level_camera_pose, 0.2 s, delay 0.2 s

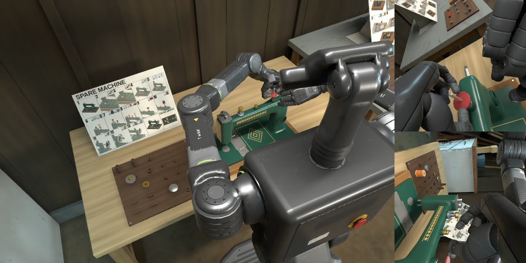R 260 755 793, -54 68 50, -78 -19 -60, 10, tips 15 29 124, 15 64 125, 6 43 75, -10 40 66, -22 39 59. L 239 790 872, 9 100 -5, -85 5 -53, 15, tips 17 -25 107, 17 -67 108, 6 -45 64, -10 -42 58, -22 -42 52. Base. Camera 1036, -6 75 66, 100 8 0
R565689448446568550422481440010t500500500i500500500m500500500r500500500l500500500 L560697468509600495415505447015t500500500i500500500m500500500r500500500l500500500 B500500500

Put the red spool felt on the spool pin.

R565689448446568550422482440010i499501501r500500499 L560701468509600495415505447000t500498499i501506498l501501501
